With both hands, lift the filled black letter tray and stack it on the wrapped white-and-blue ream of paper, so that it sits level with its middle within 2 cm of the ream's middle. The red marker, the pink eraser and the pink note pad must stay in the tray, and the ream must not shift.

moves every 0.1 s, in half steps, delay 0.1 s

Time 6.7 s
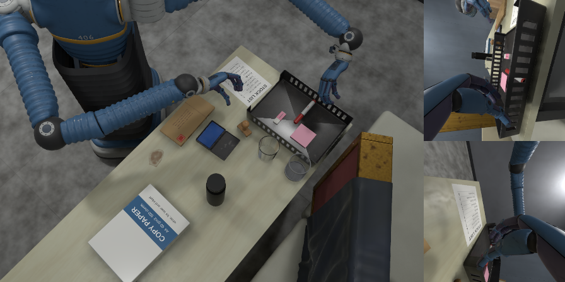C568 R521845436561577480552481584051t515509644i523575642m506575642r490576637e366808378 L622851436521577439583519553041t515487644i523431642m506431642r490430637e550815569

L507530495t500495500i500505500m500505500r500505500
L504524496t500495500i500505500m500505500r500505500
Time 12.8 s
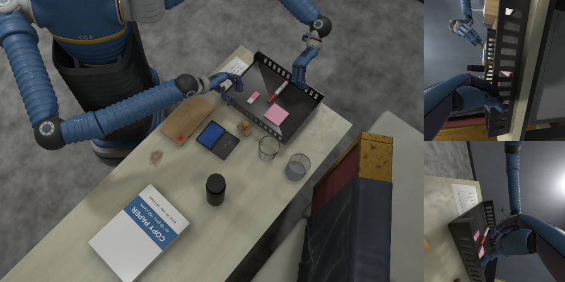C568 R522846436561577480552481584044t515513644i523572642m506572642r490572637e366808378 L598859457522576439583519553000t515459643i524445642m506447642r490448637e531821593

R513524493t500505500i500495500m500495500r500495500
R513532491t500505500i500495500m500495500r500495500e515536511
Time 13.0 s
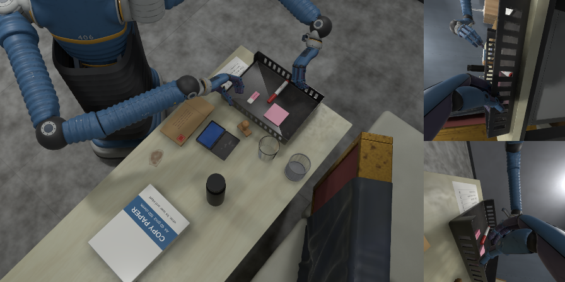C568 R524849435561577480552481584038t515516644i523569642m506569642r490569637e367810379 L598859457522576439583519553000t515459643i524445642m506447642r490448637e531821593

R509536493t500505500i500495500m500495500r500495500e511560515
R507532495t500505500i500495500m500495500r500495500e510566517
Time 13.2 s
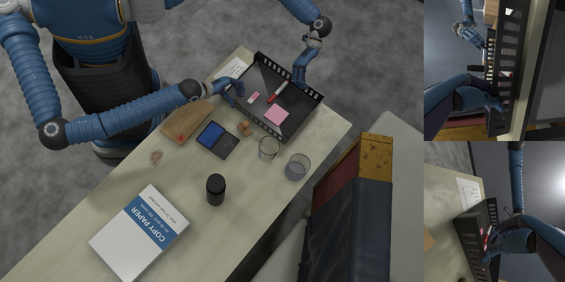C568 R525853434561577480552481584031t515520644i523566642m506566642r490566637e368815380 L598859457522576439583519553000t515459643i524445642m506447642r490448637e531821593

R505524494t500505500i500495500m500495500r500495500
R502518498t500505500i500495500m500495500r500495500
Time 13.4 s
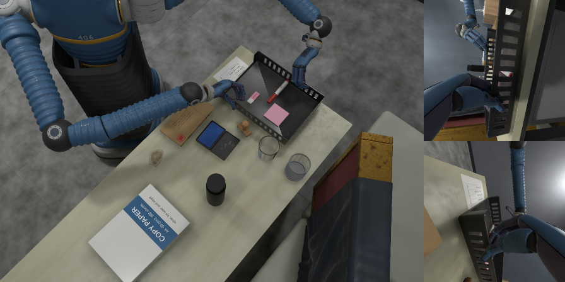C568 R526856433561577480552481584024t515523644i523562642m506562642r490562637e368820381 L598859457522576439583519553000t515459643i524445642m506447642r490448637e531821593

R502512500t500505500i500495500m500495500r500495500
R500506500t500505500i500495500m500495500r500495500
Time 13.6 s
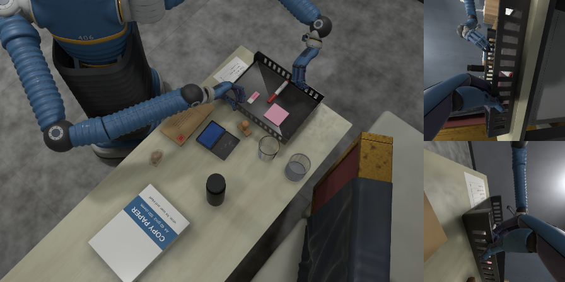C568 R526858433561577480552481584018t515526644i523559642m506559642r490559637e368821381 L598859457522576439583519553000t515459643i524445642m506447642r490448637e531821593

Rt500504499i500495500m500495500r500495500
Rt500504499i500495500m500495500r500495500
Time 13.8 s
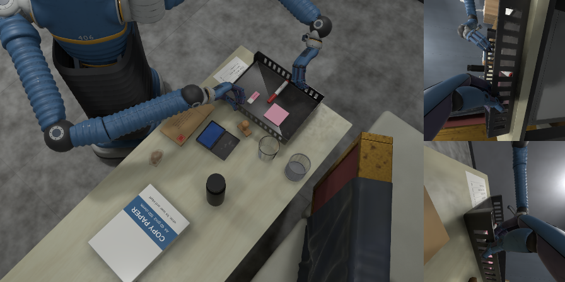C568 R526858433561577480552481584012t515529644i523556642m506556642r490556637e368821381 L598859457522576439583519553000t515459643i524445642m506447642r490448637e531821593

Rt500505499i500495500m500495500r500495500
Rt500498500i500495500m500495500r500495500
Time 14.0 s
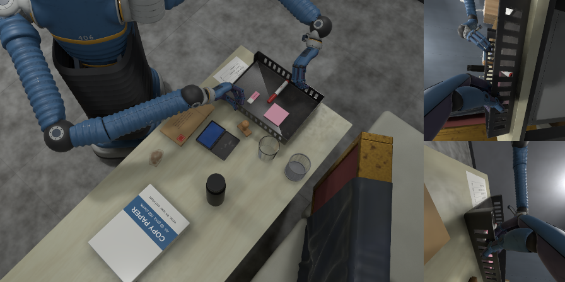C568 R526858433561577480552481584007t515531644i523553642m506553642r490553638e368821381 L598859457522576439583519553000t515459643i524445642m506447642r490448637e531821593

Ri500499500m500498500r500499500
Rt500513499i499495497m500498498r500498499
Rt501529497i498490495m500496497r500497499
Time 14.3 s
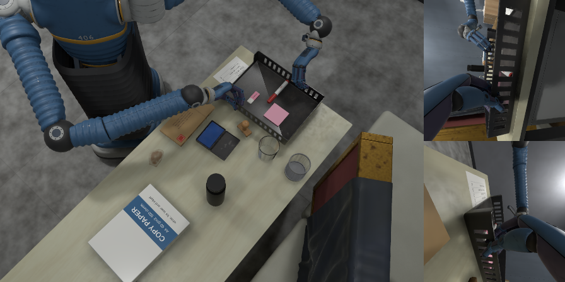C568 R526858433561577480551481584007t515529644i523552642m506551642r490552638e368821381 L598859457522576439583519553000t515459643i524445642m506447642r490448637e531821593

Rt503538493i497485492m500493496r500496498 Lt503471494
Rt503532493i497484492m500491495r500494497
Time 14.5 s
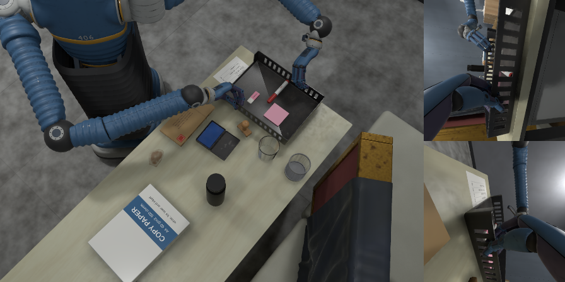C568 R526858433561577480551481584000t515537645i523552642m506552642r489552638e368822381 L598859457522576439583519553000t515459643i524445642m506447642r490448637e531821593

R500496502500500500500i496483492m499490495
hold
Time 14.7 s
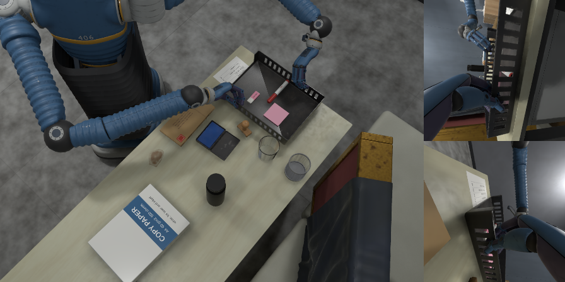C568 R526858433561576480551481584000t515538644i524552642m506552642r489552638e368822381 L598859457522576439583519553000t516459643i524445642m506447642r490448637e531821593

hold
hold
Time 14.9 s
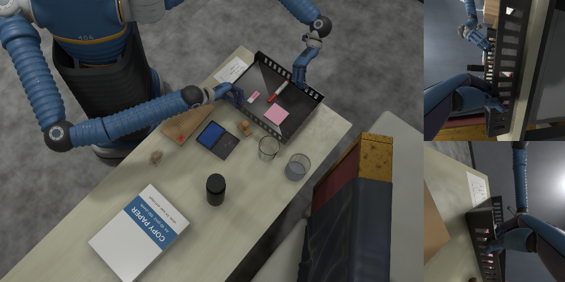C568 R526858433562576481550480584000t515538644i522552642m505552642r489552638e368822381 L598859457522576439583519553000t516460644i524445642m506447642r490448637e531821593

R498488502 L496488502
R498478502 L496478502
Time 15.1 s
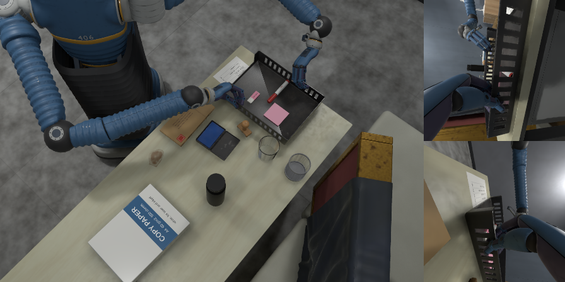C568 R526858433562576481550480584000t515538644i522552642m505552642r489552638e368822381 L598859457522576439582519553000t516460644i524445642m506447642r490448637e531821594

R500466500 L496464502
R500454500 L496452502
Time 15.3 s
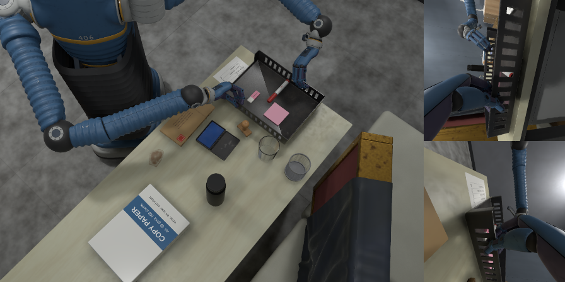C568 R526856433562576481550480584000t515538644i522552642m505552642r489552638e368820381 L598857457522576439582518553000t516460644i524445642m506447642r490448637e531820594

R500446502 L498446502
R500444502 L498444502
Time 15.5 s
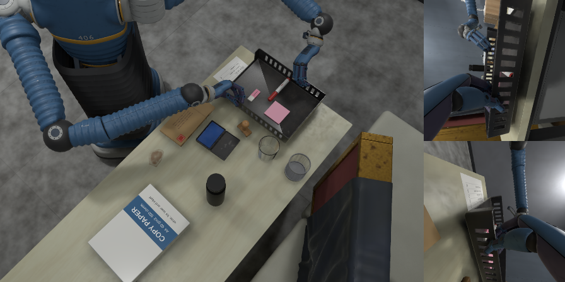C568 R526851433562576481550481584000t515538644i522552642m505552642r489552638e368818381 L598852457522576439582518553000t516460644i524445642m506447642r490448637e531818594

R500454502 L496454502
R498466502 L496466502
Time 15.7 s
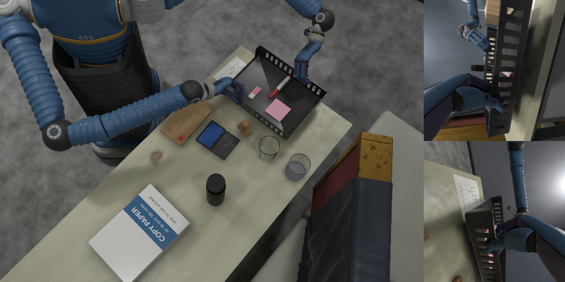C568 R526846433562576481550481584000t515538644i522552642m505552642r489552638e369815380 L598847457522576439583518553000t516460644i524445642m506447641r490448637e532817594

R500482502 L498480502
R500490502
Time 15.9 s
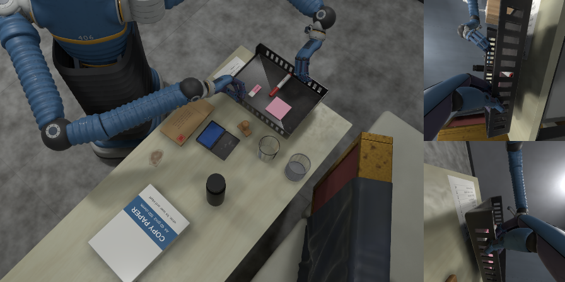C568 R526844433562576481550481584000t515538644i522552642m505552642r489552638e369815380 L598845457522576439583518553000t516460644i524445642m506447641r490448637e532816594

hold
hold
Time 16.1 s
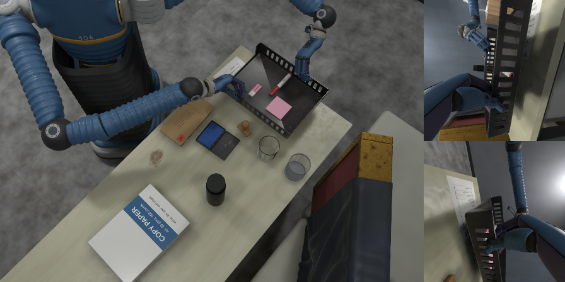C568 R526843433562576481550481584000t515538644i522552642m505552642r489552638e369815380 L598845457522576439583518553000t516460644i524445642m506447641r490448637e532816594

R498482500e512484503 L496480502
R496466500 L494464501t503469492m499509495
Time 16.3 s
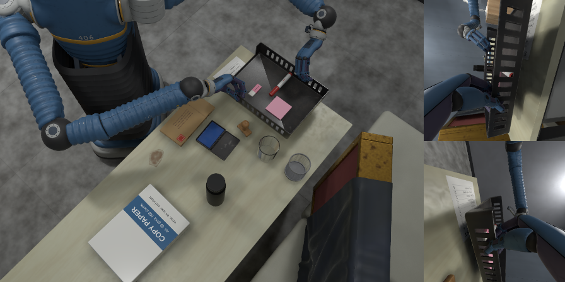C568 R526843433562576481550480584000t515538644i522552642m505552642r489552638e369815380 L598844457522576439582518553000t516460644i524445642m506447642r490448637e532816594

R492442495e508452497 L490442497
R487426489e501418490 L485426491
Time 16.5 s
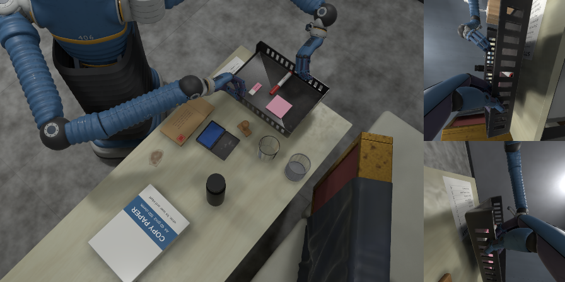C568 R526838432562576481550480584000t515538644i522552642m505552642r489552638e368809379 L598839457522576439582518553000t516460644i524445642m505447642r490448637e532814594

R476412476e485388485 L474412475
R465408463e469384483 L463406462
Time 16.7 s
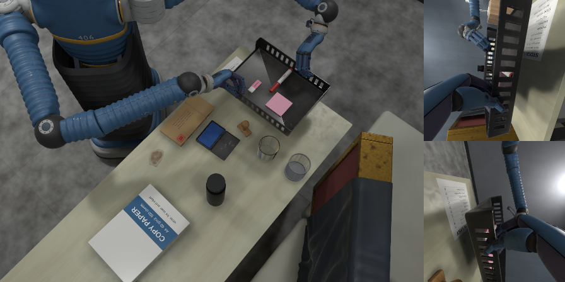C568 R524829430562576481550481584000t515538644i522552642m505552642r489552638e366798377 L596830454522576439583519553000t516460643i524445642m505447641r490448637e534812593

R455410449m500491496e455390484 L453410449
R447418443e447416485 L445418443500502500500
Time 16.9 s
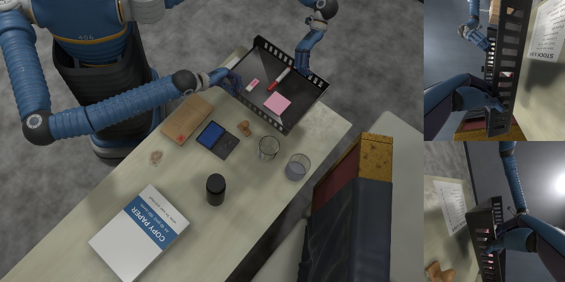C568 R521822426562576481550481584000t515538644i522552642m505552642r489552638e363792376 L592823450522577440583518553000t516460643i524445642m505447642r490448637e535810592

R440426436500504502500e439428486 L440428434
R438436430e441442488 L434436429
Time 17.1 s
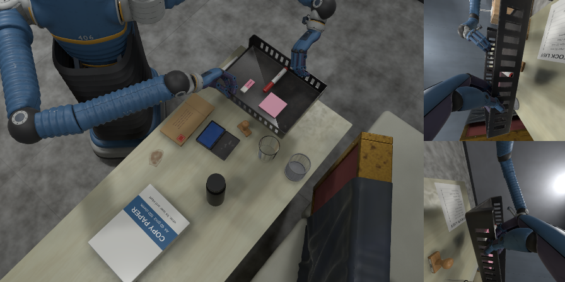C568 R515814420562576481550480584000t515538644i522552642m505552642r489552638e357783374 L587815444521577440583518553000t516460643i524445642m505447641r490448637e538807589

R435444427e435444490 L433444427
R433450427e433466490 L431450425
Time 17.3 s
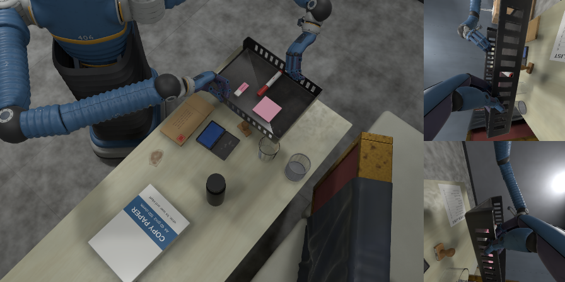C568 R506807410561577481551481584000t515538644i522552642m505552642r489552638e345775371 L578808434521577440583518553000t516460643i524445642m505447641r490448637e543802583

R431454425e433494488 L429454423
R429460423500504500500e437510488 L427460423
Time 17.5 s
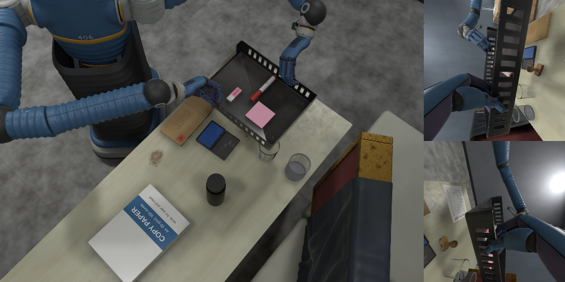C568 R499802402561576480551481584000t515538644i522552642m505552642r489552638e336774370 L571803426521577440583518553000t516460643i524445642m505447641r490448637e546799579

R427468421 L425466421
R427466421498504502500 L425464421498502500500
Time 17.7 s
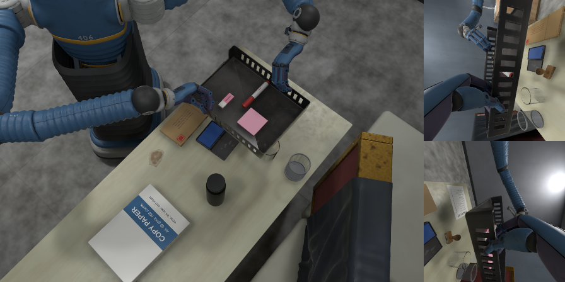C568 R492799394562576480551480583000t515538644i522552642m505552642r489552638e328777368 L564800417521577440583518553000t516460643i524445642m505447641r490448637e550796573

R427472421e442514494 L425472421
R427474421e442512496 L425474421
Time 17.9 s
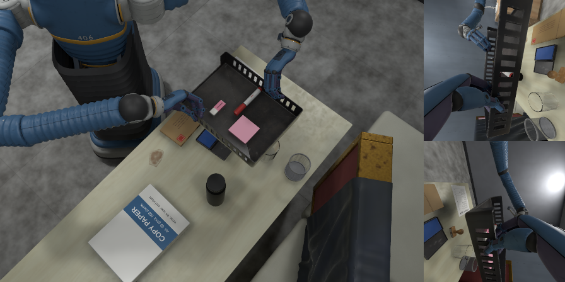C568 R484797385561576480552481583000t515538644i522552642m505552642r489552638e321779367 L556798408521577439583518552000t516460643i524445642m505447641r490448637e554794566

R427478421e446518497 L425478419
R425482421e446518499 L423480418
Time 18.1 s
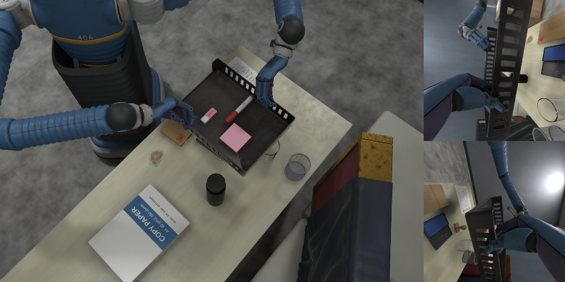C568 R477795377561576480552481583000t515538644i522552642m505552642r489552638e314781367 L549796399521577439583519552000t516460643i524445642m505447641r490448637e558791558

R425484419500504502500e446516501 L423482418498502500500
R425482419e454520502 L423482418
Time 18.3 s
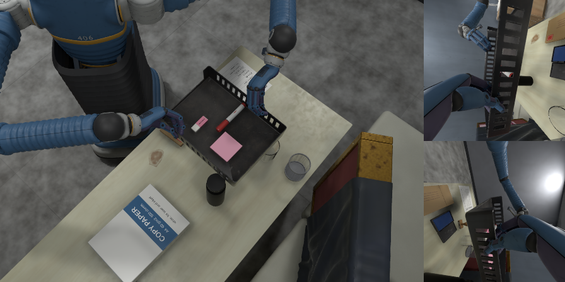C568 R469793368561576480552480583000t515538644i522552642m505552642r489552638e308783367 L541794390520577439584519551000t516460643i524445642m505447641r490448637e561790549

R425490421e458536502 L423488418
R425494419e462532502 L423492418
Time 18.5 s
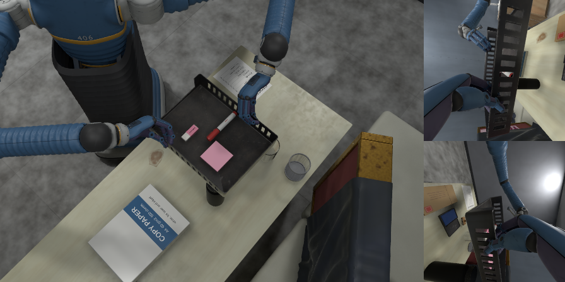C568 R461793359561576480552481583000t515538644i522552642m505552642r489552638e303788367 L533794382520577439584519551000t516460643i524445642m505447641r490448637e564789538

R425494419500504500500e459520504 L424492416
R425496419t503529493i498484493 L423496418
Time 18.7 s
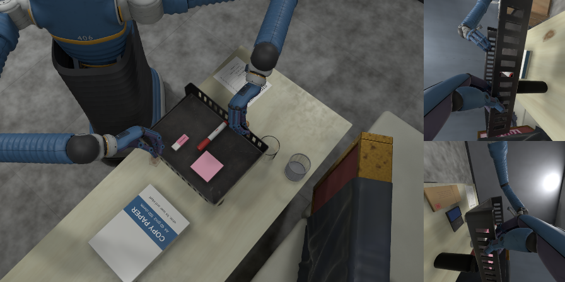C568 R453792350561576480552480583000t515538644i522552642m505552642r489552638e298790368 L526794372520577439584519551000t516460643i524445642m505447641r490448637e567789527

R423500418498504502500 L423498418500502500500
R425502421498504502500e469512505 L423502418
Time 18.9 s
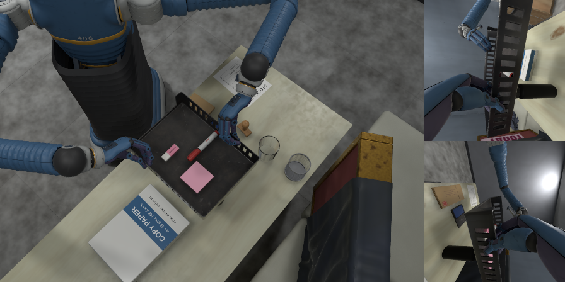C568 R446793342561576479553480583000t515538644i523552642m505552642r489552638e293793368 L518794364519577439584519551000t516460643i524445642m505447641r490448637e568789516

R425508421e471512505 L423506418
R425512421e473512505 L425510419498500498500
